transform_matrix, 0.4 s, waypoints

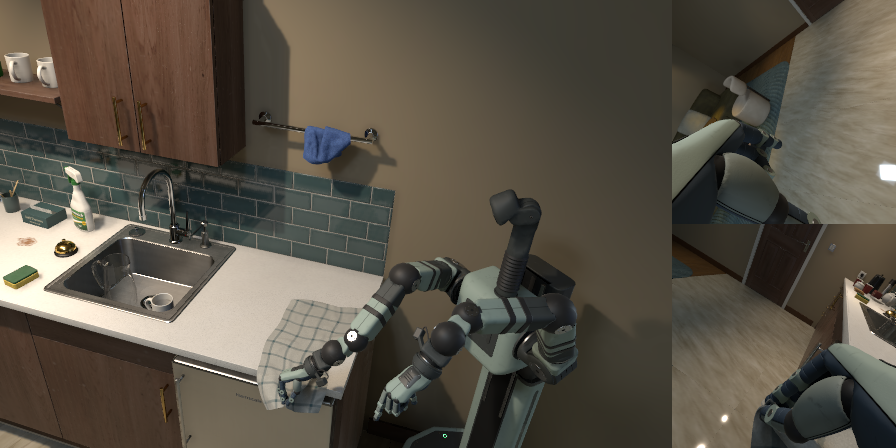R 712 -118 929, 34 21 -92, 71 -70 10, 0, tips 12 29 104, 15 40 104, 4 37 105, -11 38 102. L 601 214 1193, 0 0 -100, -100 0 0, 61, tips 13 11 103, 13 -89 104, 6 -37 62, -8 -33 56. Camera 1137 791 2086, -45 -74 -50, -87 48 7
right matrix: 0.618 0.707 0.344 0.712 0.683 -0.700 0.210 -0.118 0.389 0.104 -0.915 0.929; gripper: 0.000; thumb: 0.012 0.029 0.104; index: 0.015 0.040 0.104; middle: 0.004 0.037 0.105; ring: -0.011 0.038 0.102
left matrix: 0.000 -1.000 -0.001 0.601 -1.000 0.000 0.001 0.214 -0.001 0.001 -1.000 1.193; gripper: 0.061; thumb: 0.013 0.011 0.103; index: 0.013 -0.089 0.104; middle: 0.006 -0.037 0.062; ring: -0.008 -0.033 0.056

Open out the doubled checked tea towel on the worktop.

right matrix: 0.608 0.706 0.365 0.717 0.680 -0.699 0.220 -0.115 0.410 0.114 -0.905 0.928; thumb: 0.014 0.043 0.099; index: 0.017 0.029 0.100; middle: 0.004 0.033 0.103; ring: -0.011 0.039 0.102
left matrix: 0.000 -1.000 -0.001 0.601 -1.000 0.000 0.001 0.213 -0.001 0.001 -1.000 1.193; thumb: 0.013 0.010 0.103; index: 0.014 -0.089 0.104; ring: -0.008 -0.033 0.057
